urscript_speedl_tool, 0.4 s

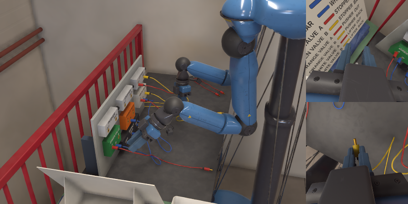R 120 971 1513, -2 99 -16, -42 13 90, 12. L -106 849 1054, -72 67 -15, -21 0 98, 28. Base. Camera 1157, -2 53 85, 100 3 0

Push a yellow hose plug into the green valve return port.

speedl(in_tool([0.078, -0.112, 0.073, -0.27, -0.17, 1.05]), a=5) # right
rq_move(255) # right
speedl(in_tool([0.000, 0.000, 0.000, 0.00, 0.00, 0.00]), a=5) # left
rq_move(179) # left
set_base([0.000, 0.000, 0.000])
